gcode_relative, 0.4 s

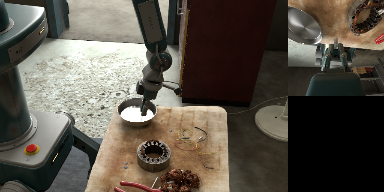R 445 129 533, -19 -11 -98, 36 -93 3, 9. Camera 632 -739 1233, -17 79 -58, 97 22 2

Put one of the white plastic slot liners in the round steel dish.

G91 G1 X-40.7 Y77.5 Z-1.5 A-1.9 B6.9 C7.1 S5.7
